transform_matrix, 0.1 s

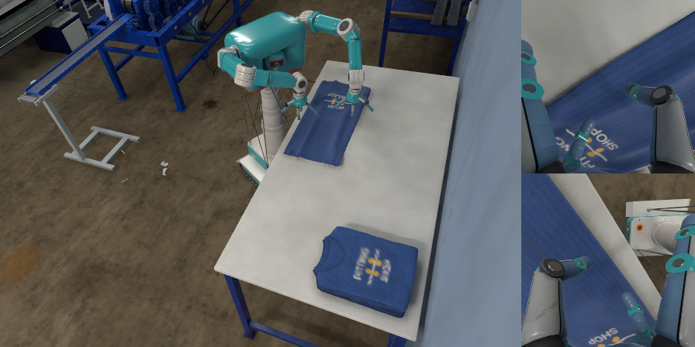R 409 -84 78, -2 1 -100, -68 74 2, 55, tips 0 -35 123, 95 0 110, 0 34 123, -96 0 109. L 579 137 80, -2 1 -100, 68 -73 -2, 55, tips 0 34 124, 96 0 109, 0 -34 123, -96 0 108. Base. Camera 1720 -1078 1425, -60 32 -74, 57 82 -11
right matrix: -0.737 -0.676 -0.022 0.409 -0.676 0.737 0.011 -0.084 0.008 0.023 -1.000 0.078; gripper: 0.055; thumb: 0.000 -0.035 0.123; index: 0.095 0.000 0.110; middle: 0.000 0.034 0.123; ring: -0.096 0.000 0.109
left matrix: 0.735 0.678 -0.020 0.579 0.678 -0.735 0.007 0.137 -0.010 -0.018 -1.000 0.080; gripper: 0.055; thumb: 0.000 0.034 0.124; index: 0.096 0.000 0.109; middle: 0.000 -0.034 0.123; ring: -0.096 0.000 0.108
base: 0.000 0.000 0.000

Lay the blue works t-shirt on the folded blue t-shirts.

right matrix: -0.794 -0.608 -0.013 0.400 -0.608 0.794 0.011 -0.041 0.003 0.016 -1.000 0.075; gripper: 0.056; index: 0.096 0.000 0.109
left matrix: 0.788 0.616 -0.011 0.586 0.616 -0.788 0.006 0.137 -0.005 -0.012 -1.000 0.078; index: 0.095 0.000 0.109
